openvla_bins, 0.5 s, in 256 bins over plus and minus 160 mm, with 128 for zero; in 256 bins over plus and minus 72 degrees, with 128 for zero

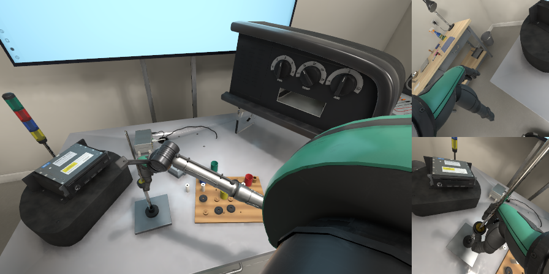R -221 156 638, -28 84 47, -47 -54 69, 24, tips 17 20 106, 16 74 107, 6 44 74, -10 40 64, -21 39 58. L -509 331 334, 0 79 61, 97 14 -18, 96, tips 15 12 123, 21 -106 124, 4 -106 125, -13 -107 122, -28 -104 102. Base. Head -42 38. Camera 1487, 0 -79 -62

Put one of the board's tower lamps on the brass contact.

143 120 131 128 128 128 61 128 128 128 128 127 128 128 128 128 128 128 128 128 128 129 128 128 128 128 128 128 255 128 128 128 128 128 128 128 128 128 128 128 128 128 128 128 128 128 128 128 128
